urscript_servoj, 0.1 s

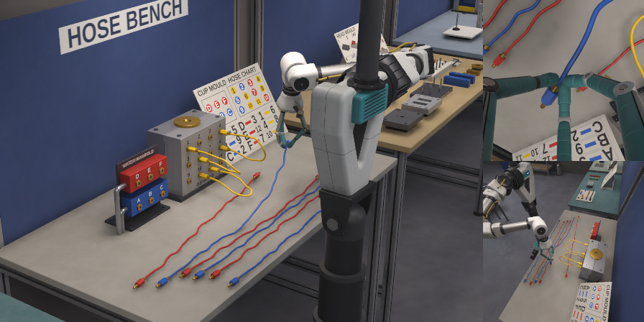R joints 47 80 -60 126 63 -82 21, 473 -441 169, 18 -14 -97, 89 44 10, 1, tips 0 -13 199, 4 2 200, -2 2 196. Torso joints 501. Base. Camera -831 1565 1159, 54 -74 -40, -80 -60 0
servoj([0.8148, 1.3920, -1.0475, 2.1953, 1.1060, -1.4386, 0.3602])
rq_move(254)
set_thumb([0.000, -0.013, 0.199])
set_index([0.004, 0.002, 0.200])
set_middle([-0.002, 0.002, 0.196])
set_torso([0.501])
set_base([0.000, 0.000, 0.0000])

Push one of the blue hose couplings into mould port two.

servoj([0.8704, 1.3617, -1.0147, 2.2135, 1.1634, -1.4647, 0.1364])
rq_move(221)
set_thumb([0.000, 0.008, 0.191])
set_index([-0.023, -0.013, 0.185])
set_middle([0.018, -0.011, 0.186])
set_base([0.000, 0.000, 0.0004])
